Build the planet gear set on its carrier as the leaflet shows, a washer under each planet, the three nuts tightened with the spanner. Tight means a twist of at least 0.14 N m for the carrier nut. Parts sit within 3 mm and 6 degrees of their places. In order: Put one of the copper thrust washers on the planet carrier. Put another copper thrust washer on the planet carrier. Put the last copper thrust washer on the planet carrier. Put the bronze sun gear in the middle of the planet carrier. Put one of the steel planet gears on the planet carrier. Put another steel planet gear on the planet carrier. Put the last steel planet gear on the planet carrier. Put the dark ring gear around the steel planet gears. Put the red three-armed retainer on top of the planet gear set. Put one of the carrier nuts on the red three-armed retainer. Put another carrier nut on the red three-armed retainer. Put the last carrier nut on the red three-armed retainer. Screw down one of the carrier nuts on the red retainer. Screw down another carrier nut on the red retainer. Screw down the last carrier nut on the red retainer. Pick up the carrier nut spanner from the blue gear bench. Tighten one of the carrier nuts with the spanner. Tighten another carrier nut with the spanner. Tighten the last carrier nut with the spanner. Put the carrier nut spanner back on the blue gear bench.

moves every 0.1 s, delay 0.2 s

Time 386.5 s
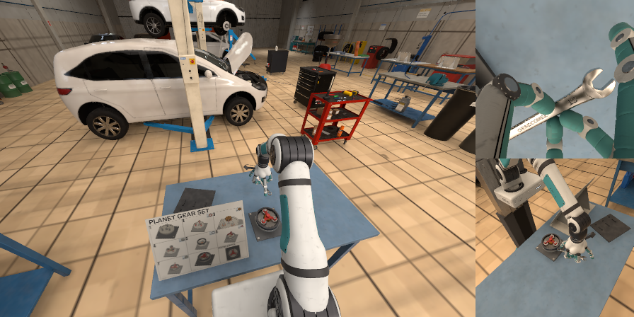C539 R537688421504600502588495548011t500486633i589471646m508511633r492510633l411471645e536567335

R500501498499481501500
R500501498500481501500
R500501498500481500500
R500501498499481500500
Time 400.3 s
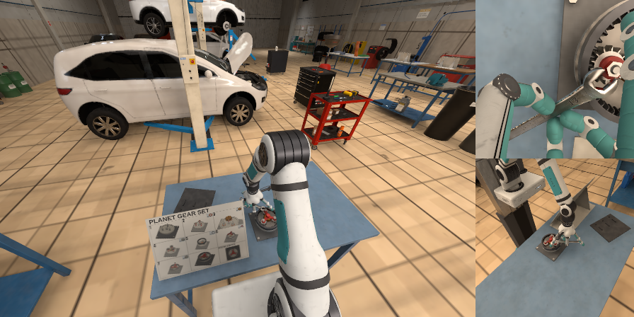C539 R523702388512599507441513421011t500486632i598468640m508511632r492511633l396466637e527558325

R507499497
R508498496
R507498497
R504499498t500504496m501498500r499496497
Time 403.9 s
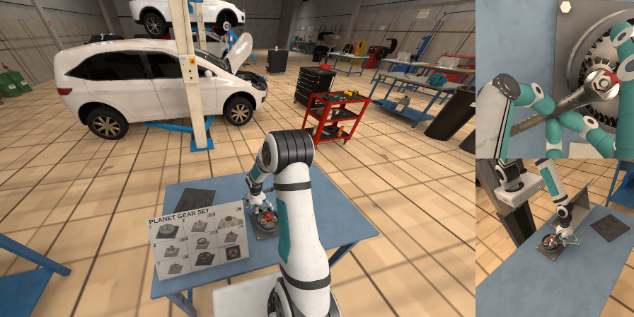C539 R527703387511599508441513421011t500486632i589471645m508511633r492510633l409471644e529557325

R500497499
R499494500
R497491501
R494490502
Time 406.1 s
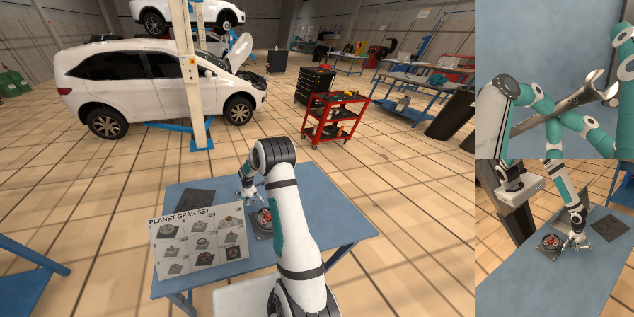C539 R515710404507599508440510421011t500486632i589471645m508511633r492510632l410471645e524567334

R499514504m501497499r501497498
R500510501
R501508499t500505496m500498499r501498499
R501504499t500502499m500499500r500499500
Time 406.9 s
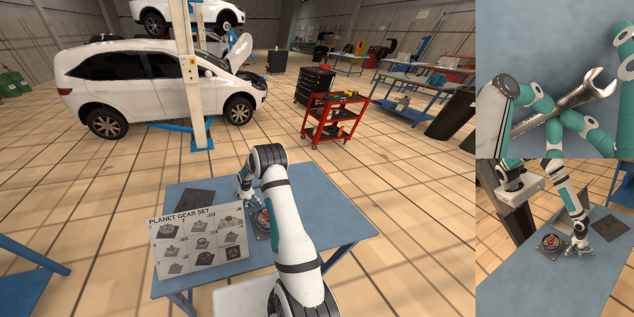C539 R513719409507599509440511421012t500485633i590471644m508511633r491510632l410470645e523577341

Rt500496500m502503500r498503500
Rt500494500i507498497m504505500r496505500l495499497
Rt500496500i509497495l488497493
Ri518494488m502503500l484496490
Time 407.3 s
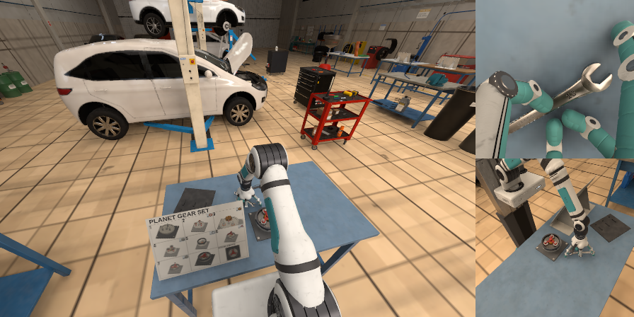C539 R513719409507599509440511421018t500482633i591470644m510513633r490513632l410470645e522577341

Ri516495489r499502501l481494486
Ri513496490l487496490
Ri505498495r500501500l494498495
hold
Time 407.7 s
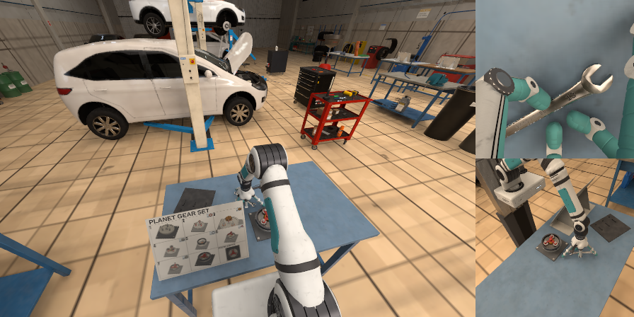C539 R513720408507599508440511421026t500479633i610464632m513517633r487516633l390465632e523578341

Ri501500499
R501499500499500501500
R503500502494501504500
R504501503490501506500
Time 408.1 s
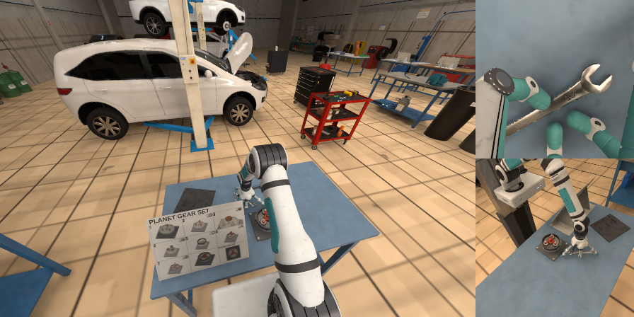C539 R513720408507599508440510421026t500479633i613463629m513517633r487517632l387464629e523578341

R503502503491500506500
R502503502494500504500
hold
Rl501500501
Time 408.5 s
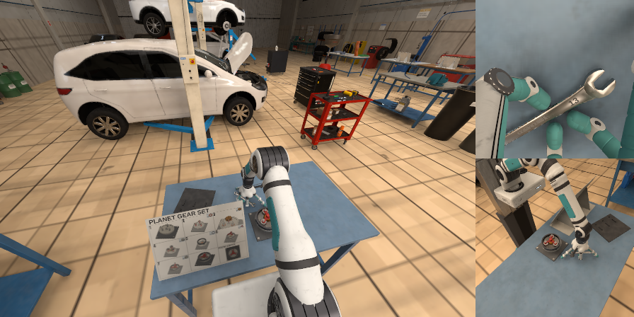C539 R514721409499600496439496421026t500479632i613463629m513517633r487517632l387464629e525582344

Rt500499501
R501501499t500500501m498498499r501499500l500499500
Rt500504501m496496499r503496500
Rm497496500
Rt500504501m497496500r503496500
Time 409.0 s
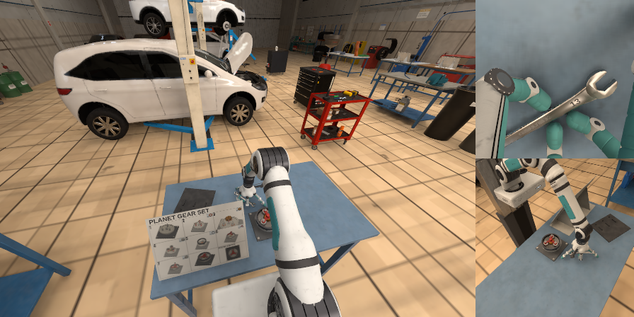C539 R514721410498600495439495421024t500480632i613463629m512516633r488517632l387463629e526583345

Rt500504501m497496500r503496500
Rt500504501m497496500r503496500
Rt500499501m500500499r503496500
Rt500501499i499500501m499498498r501499498l500501500
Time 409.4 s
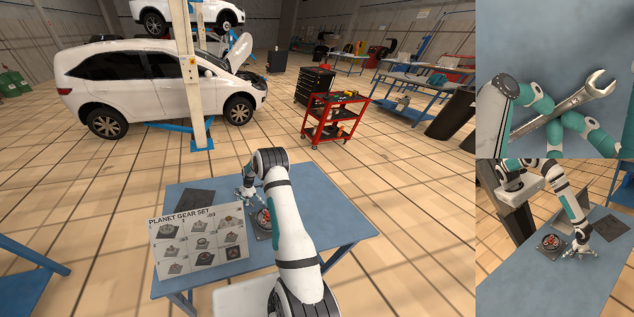C539 R514721410498600495439495421013t500486632i613463629m508512633r491512633l387463629e526583345

Rt500503497i495501504m498496497r501498497l502501502
R501498499i494502505m499497498l504502504
R501494498t500503498i494502505m499497498l505502504
R501492499i494502505l504502504
R500490499
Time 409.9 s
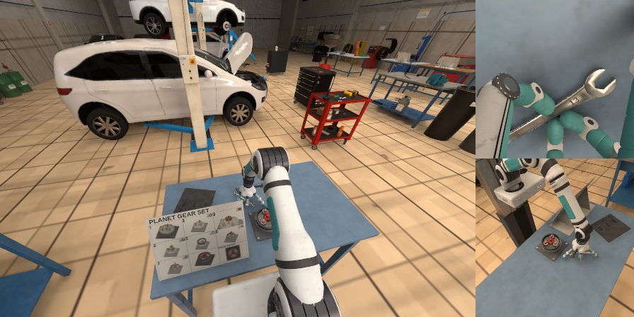C539 R514721410498600495439495421011t500486632i609464632m507511632r492511632l389464631e526583345

R500491499i495502504l504501503
R501492499m500497499r500498499l502500501
R501495499
Rl502501502
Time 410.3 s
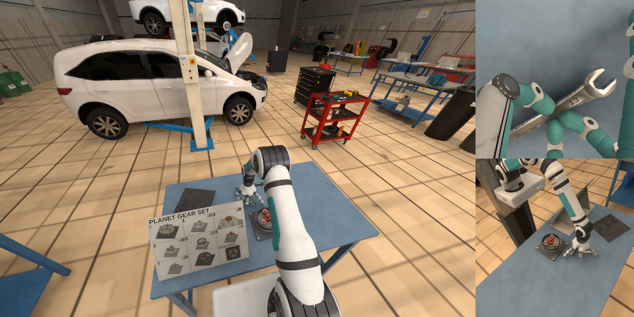C539 R514717410499600495439495421011t500486632i602467638m507511632r492511632l395466636e526580343

R501499499l504502503
Rl503501502
R501497499l500500499
R503488496l501500500
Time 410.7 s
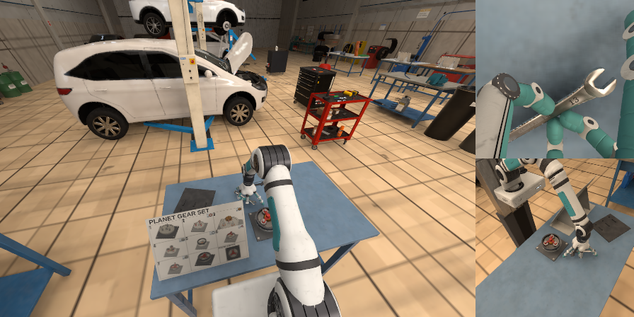C539 R514716410499600495439495421011t500486632i601467639m507511632r492511632l396467637e526580343

R505478493
R509469489
R512467485
R515470479502500497500
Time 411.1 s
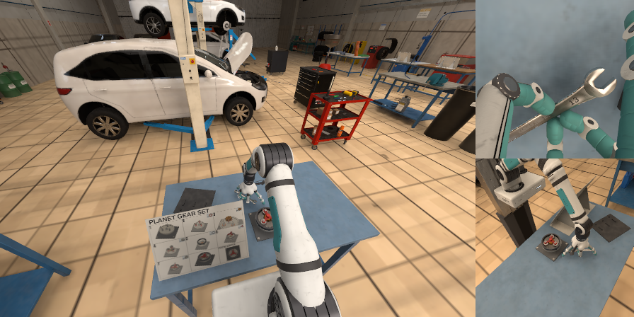C539 R515712408499600495439495421011t500486632i601467639m507511632r492511632l399467638e527576341

R518475473505499494500
R520479470505499493500
R520482470505499494500
R519486472504499495500
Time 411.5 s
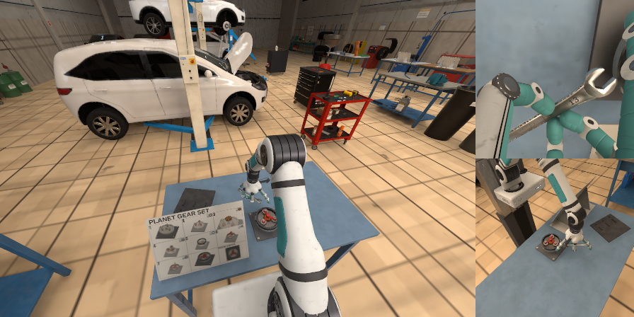C539 R521699400503600499439501421011t500486632i601467639m507511632r492511632l399467638e529562330

R517489475502499497500
R512493483t500504498m501497499r499497499l501500501
R507497490500500499500
R504500495
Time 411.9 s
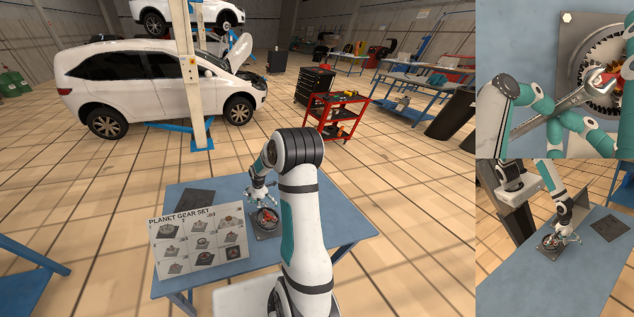C539 R530693388510599505441510420011t500486632i601467639m508511632r492511632l399467638e532552320

hold
R501499499
hold
R499499500
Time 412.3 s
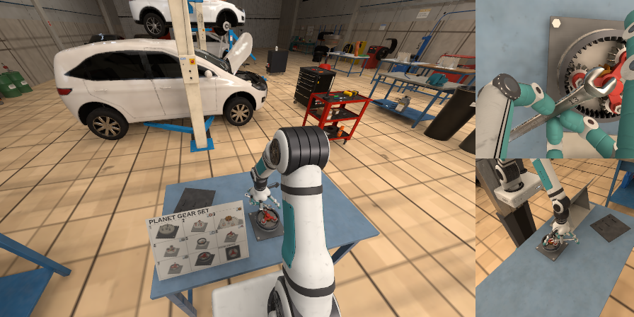C539 R531693385511599505441511420011t500486632i601467639m508511633r492511633l400467639e532551318

R492503502
R484507505500501500500
R481511507500501501500
R483513506
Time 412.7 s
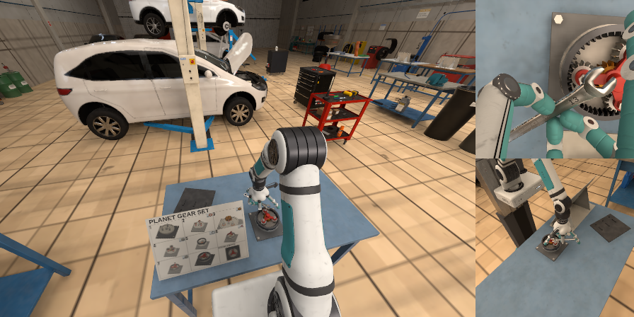C539 R529694386511599505441511420011t500486632i601467639m508511633r492511633l400467639e531552319

R491513503
R498512500
R501509500
R502505500
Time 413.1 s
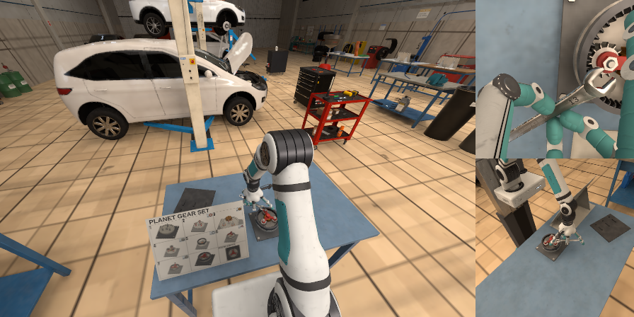C539 R523700389510599505440510421011t500486632i601467639m508511633r492511633l400467639e528557325

Rt500504496
R501500499
hold
hold
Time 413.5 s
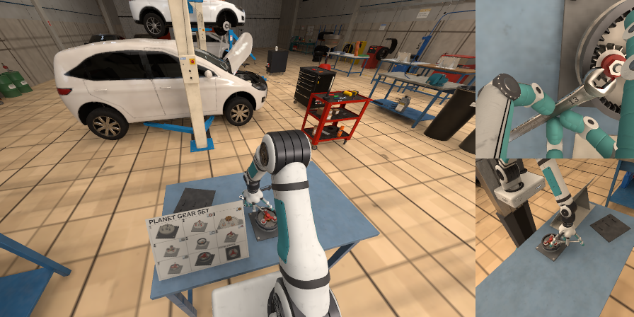C539 R523702389510599505440510421011t500486632i601467639m508511633r492511633l400467639e528558326

R503499498
R506499497
R508499496
R508498496
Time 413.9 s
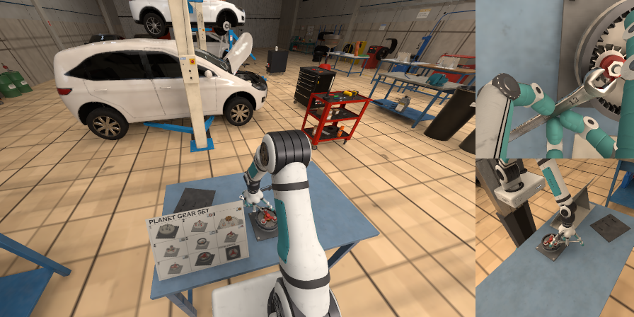C539 R524702388510599505440510421011t500486632i601467639m508511633r492511633l400467639e528558326

R508498496
R507499496
R505499497t500505496i498500501m502496499r502496497l502501501
Rt500506496i497501502m501495499l504502503
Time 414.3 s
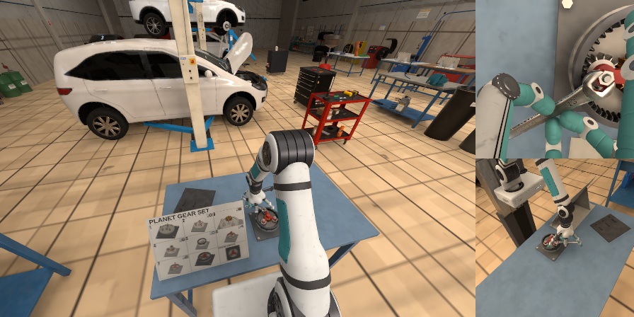C539 R526702387510599505440510421012t500486632i601467639m507512633r490511633l400467639e529557325

Ri496501503r503495496l505502503
Rt500506495i495502503m501495498l506502503
R501499500500501500500
R503499502500507500500l505501502
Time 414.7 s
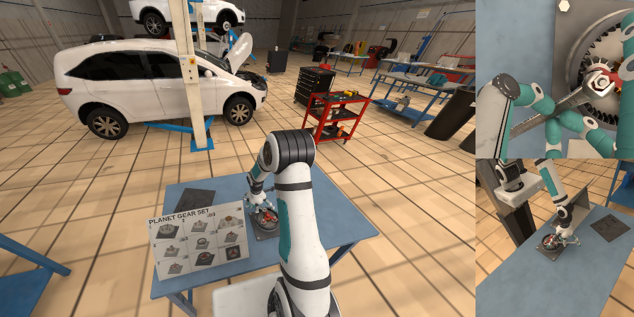C539 R527702387510599505440510421012t500486632i597468642m507511633r490511633l405469642e530557325

R506499504500512500500i497501501
R506499505500514500500
R506499505500514500500i496501502
R505499504500513500500
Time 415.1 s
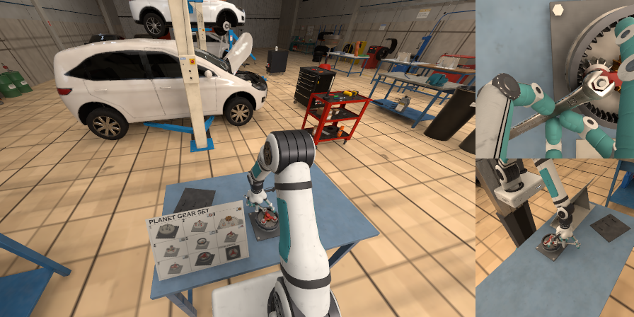C539 R529702389511599503429510431012t500486632i592470644m507511633r491511633l410470644e530558326

R505499503500512500500
R506499503500512500500
R506500503501512500500
R506499502501511500500
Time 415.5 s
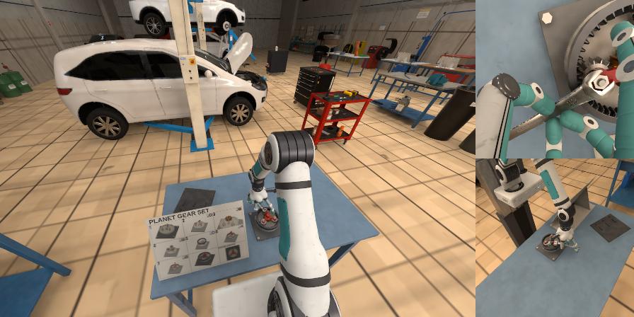C539 R530702390511599501418510444012t500486632i590471645m508511633r491511633l410470644e531559327

R505499502500510500500
hold
R502499499
hold
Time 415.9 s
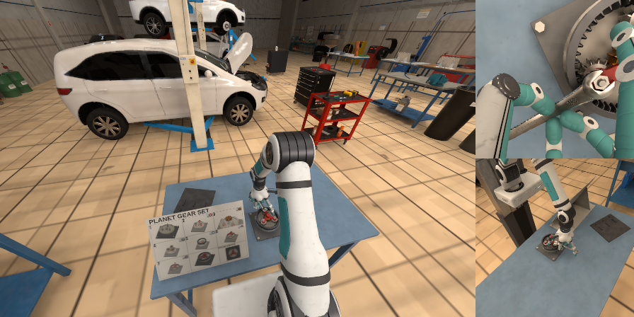C539 R532702392512599499410510458012t500486632i590471645m508511633r491511633l410470644e532560329

R501499499i499500500r503495495l501501501
hold
R500499498500497500500
R499499498500495500500
R498499500
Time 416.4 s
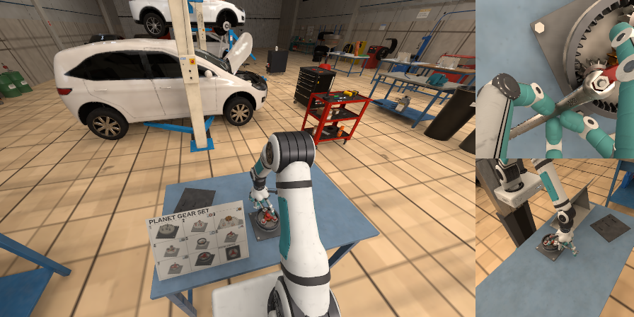C539 R532702391512599499410510457012t500486632i589471645m508511633r491511633l411471645e532560328

R498499501
R498499502
R498499502
hold
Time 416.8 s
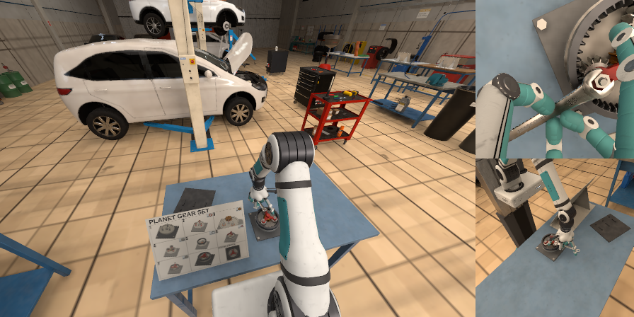C539 R531702392512599500412510454012t500486632i589471645m508511633r491511632l411471645e531560329

hold
hold
R496498502501497500500
R491497504501494499500
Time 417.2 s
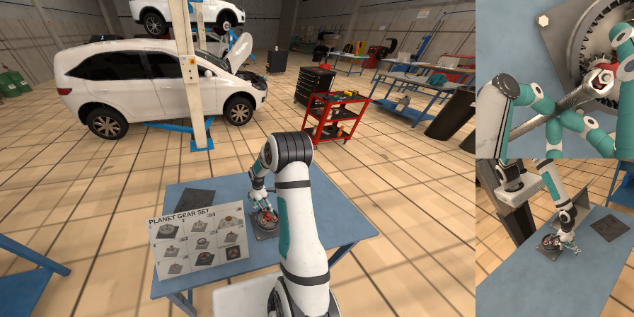C539 R530702392512599500412510454012t500486632i589471645m508511633r491511632l411471645e531560329

R489496500501489498500
R490495494501484497500
R491495491502481496500
R491496489502481497500
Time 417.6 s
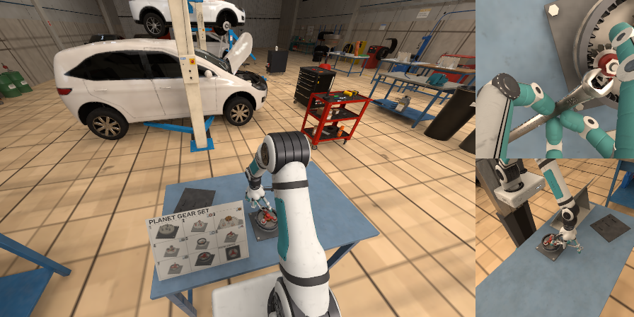C539 R527701393514599503419513443012t500486632i589471645m508511633r491511632l411471645e529560328

R492496489501481499500
R494497488500481500500
R496498488500481500500
R496499488500480500500
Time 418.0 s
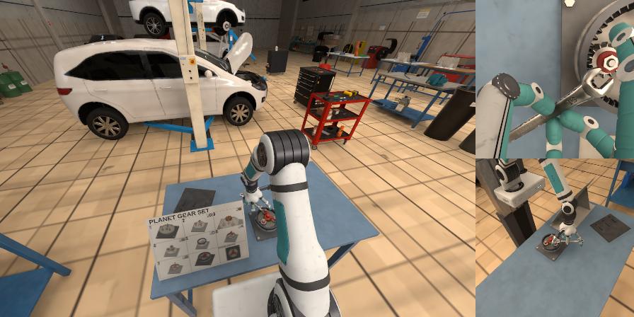C539 R522700388515598509442517420011t500486632i589471645m508511633r491511632l411471645e526556323

R498499488500480501500
R499500487499481501500
R500500487500481500500
R501501488500481500500
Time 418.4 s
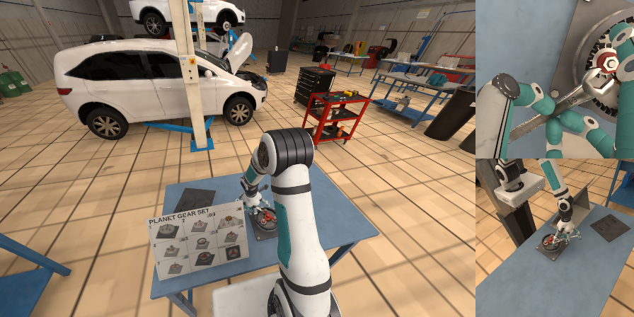C539 R521700383511598513468516407011t500486632i589471645m508511633r491511632l411471645e526553320

R501502489500483500500
R501502491500487500500
R502503494500493500500
R502504498t500507495m501496499r503496497
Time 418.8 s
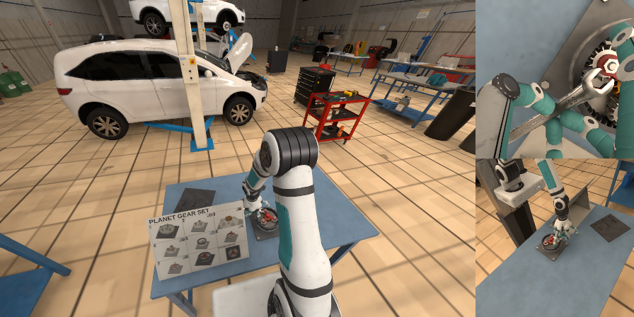C539 R521701379509598516491516402011t500486632i589471645m508511633r491511632l411471645e527552318

hold
hold
hold
R501498498500499501500
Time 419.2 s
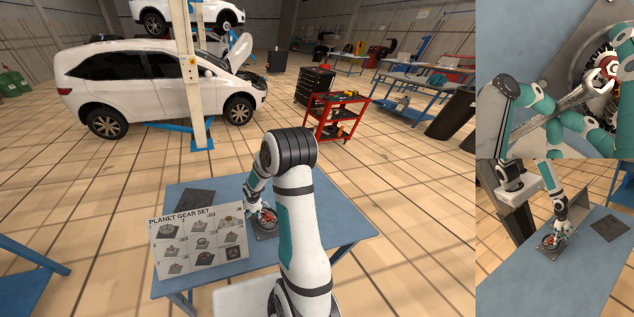C539 R521702379508598516495516401011t500486632i589471645m508511633r492511632l411471645e527552319

R502498497
R503498498500499500500
R504498499
R506499500
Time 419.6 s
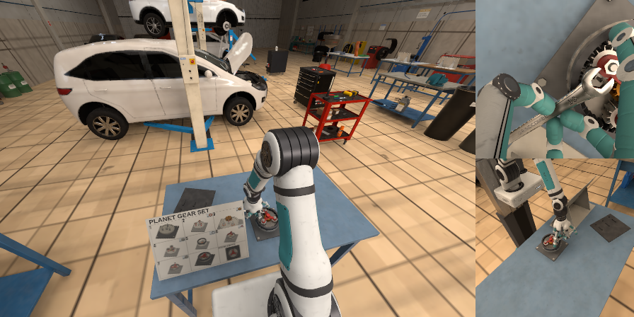C539 R521702378507598516496516401011t500486632i589471645m508511633r492511632l411471645e527552318

R508500501
R509500501
R508500501
R506499500
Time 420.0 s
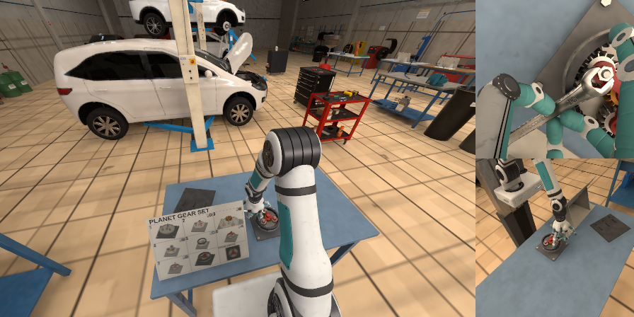C539 R524702379507598516496516401011t500486632i589471645m508511633r492511632l411471645e529552319

R503499500
hold
hold
R501499502500506500500
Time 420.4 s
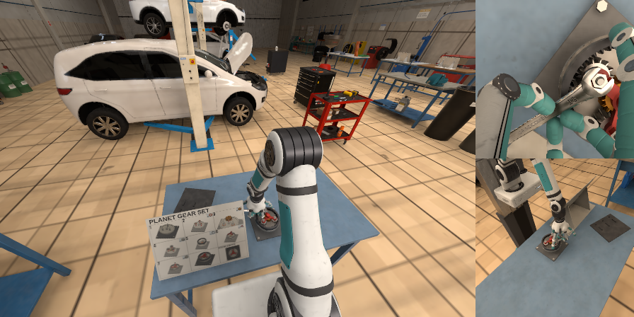C539 R525702379507598516496516401011t500486632i589471645m508511633r492511633l411471645e529552319

R501499505500512500500
R502499506500513500500
R502499506501513500500
R502498505501513500500
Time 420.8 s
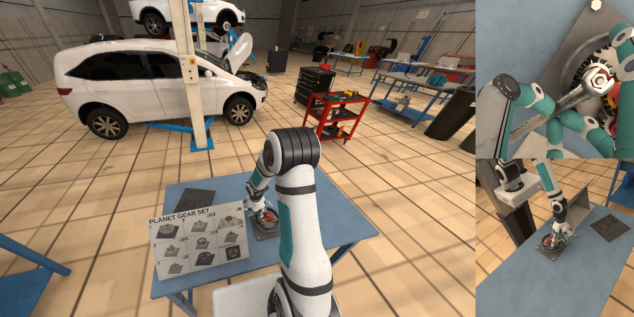C539 R525702380509598515485516402011t500486632i589471645m508511633r492511633l411471645e529552320

R503498505500512500500
R503499504500511500500
R503499503500510500500
R503499502500506500500
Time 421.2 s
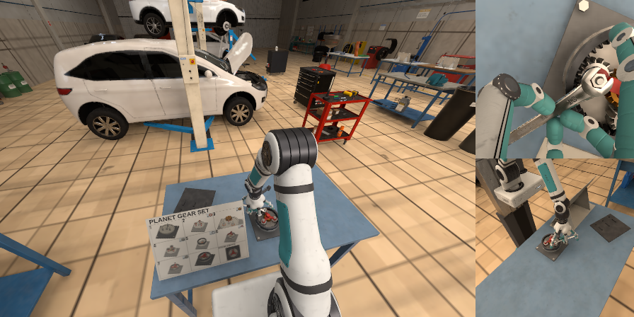C539 R526702383512598513465516408011t500486632i589471645m508511633r492511632l411471645e528554321

hold
hold
Rt500507493m500496498r501495497
R502499499500501501500
